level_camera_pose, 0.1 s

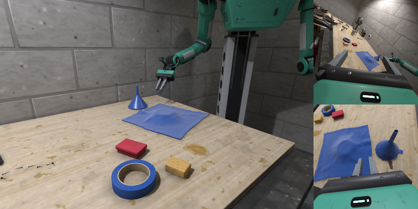R 14 215 949, -40 69 -60, -83 1 56, 20. L 578 16 588, -99 7 -8, -10 -40 91, 110. Camera 323, 0 31 95, 100 1 0
R504554487460569440417501556020 L644504397401507492490460591110

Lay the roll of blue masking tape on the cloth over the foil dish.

R503554483461569439416501555023
